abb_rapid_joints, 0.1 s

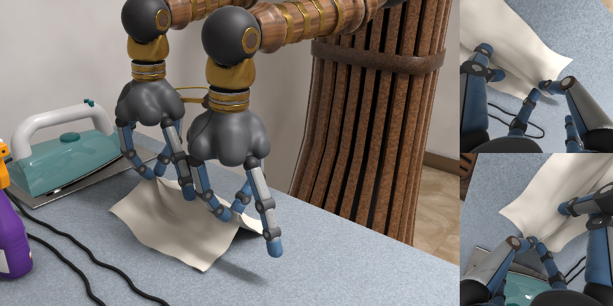R joints -42 31 40 61 -19 -83 17, 710 -28 59, 4 0 -100, 98 -18 4, 0, tips 0 -9 179, 128 1 172, 1 10 179, -122 0 173. L joints -10 24 8 65 -3 -86 -7, 730 179 59, 5 0 -100, -98 18 -5, 0, tips 0 19 177, 118 1 176, 0 0 176, -119 0 176. Torso joints 624. Camera 1199 621 474, -66 -61 -43, -67 74 -1
T_ROB_R: MoveAbsJ [-41.5,30.6,40.3,61.3,-19.3,-83.1,17.3], vmax, fine, tool0;
T_ROB_R: g_MoveTo 0.0;
T_ROB_R: Set_thumb [0.0,-9.3,179.3];
T_ROB_R: Set_index [127.8,0.9,171.5];
T_ROB_R: Set_middle [0.6,10.3,179.2];
T_ROB_R: Set_ring [-122.3,0.0,173.2];
T_ROB_L: MoveAbsJ [-10.4,24.4,7.6,65.0,-3.2,-86.0,-7.2], vmax, fine, tool0;
T_ROB_L: g_MoveTo 0.3;
T_ROB_L: Set_thumb [0.0,19.5,176.7];
T_ROB_L: Set_index [118.2,0.8,176.1];
T_ROB_L: Set_middle [-0.3,-0.4,176.0];
T_ROB_L: Set_ring [-119.3,-0.1,176.0];
Set_torso [623.8];

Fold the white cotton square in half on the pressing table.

T_ROB_R: MoveAbsJ [-41.6,30.7,40.4,61.3,-19.5,-83.2,17.1], vmax, fine, tool0;
T_ROB_R: Set_thumb [0.0,-1.4,174.5];
T_ROB_R: Set_index [123.4,-0.4,173.7];
T_ROB_R: Set_middle [-0.4,-1.8,172.5];
T_ROB_R: Set_ring [-117.3,0.0,176.2];
T_ROB_L: MoveAbsJ [-10.4,24.5,7.7,64.8,-3.2,-86.0,-6.8], vmax, fine, tool0;
T_ROB_L: g_MoveTo 0.0;
T_ROB_L: Set_thumb [0.0,15.7,174.9];
T_ROB_L: Set_index [115.8,-0.3,176.8];
T_ROB_L: Set_middle [-0.3,5.4,172.2];
T_ROB_L: Set_ring [-118.5,-0.2,176.4];
